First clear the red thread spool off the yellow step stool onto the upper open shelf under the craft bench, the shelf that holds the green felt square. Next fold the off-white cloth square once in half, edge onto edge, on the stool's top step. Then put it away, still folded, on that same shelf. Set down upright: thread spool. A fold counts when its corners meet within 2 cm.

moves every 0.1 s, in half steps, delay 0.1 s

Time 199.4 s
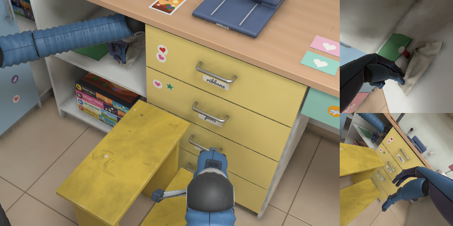C548 R523705382504598521519479596065t515501643i524581642m506581642r491531571e507684228 L460757553504600497579495439000t515464644i525452643m506452643r491465559e365702489

Lt500513500i500491500m500490500r500501507
Lt500506500i500496500m500496500r500501505
hold
hold
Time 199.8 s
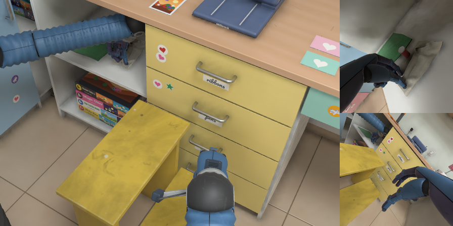C548 R523705382504598521519479596065t515501643i524581642m506581642r491531571e507684228 L460757553504600497579495439019t515475644i524441642m506441642r491468570e365702489

hold
L500494498
L500488498
L500484498
L498480496
L495480492
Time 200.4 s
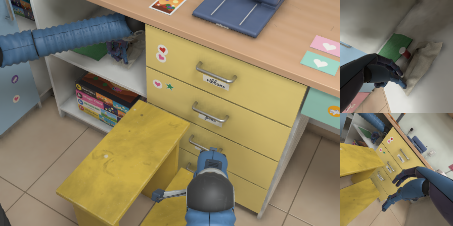C548 R523705382504598521519479596065t515501643i524581642m506581642r491531571e507684228 L460756552504600497579495439019t515475644i524441642m506441642r491469571e364702489

L493480486500498500500
L493484478500492500500
L492488472500488500500e494506494
L492494468500490500500e488494505
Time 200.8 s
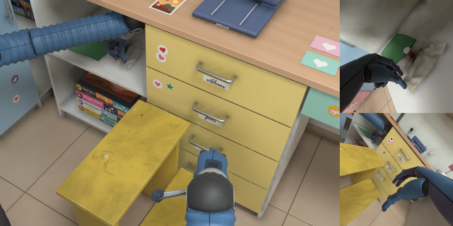C548 R523705381504598521519479596065t515501643i524581642m506581642r491531571e507684227 L459752550504600497580495441019t515475644i524441642m506441642r491469571e362702489

L492496474500492502500e487484511
Le495488508
hold
hold
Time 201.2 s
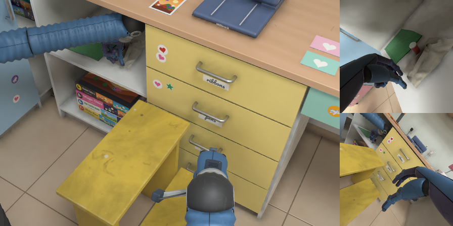C548 R523705381504598521519479596065t515501643i524581642m506581642r491531571e507684228 L457752545504600498584496446019t515475644i524441642m506441642r491469571e360700491

hold
L507500508500498498500t500497500i500503500m500503500
L515502515498498498500i500501500m500501500
L519506515500496500500t500492500i499503499m500503499r500499498
